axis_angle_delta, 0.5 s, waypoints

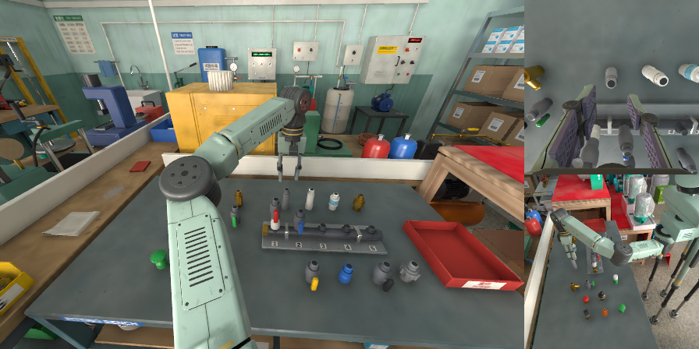R 805 -81 159, 0 0 -100, -4 -100 0, 42. Base. Camera 245 2 516, 84 1 -54, 2 -100 0

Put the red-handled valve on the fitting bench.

position: -7.4 2.6 3.3; rotation: 0.87 0.39 0.29 0.1; gripper: 5.2
base: 0.0 0.0 0.0
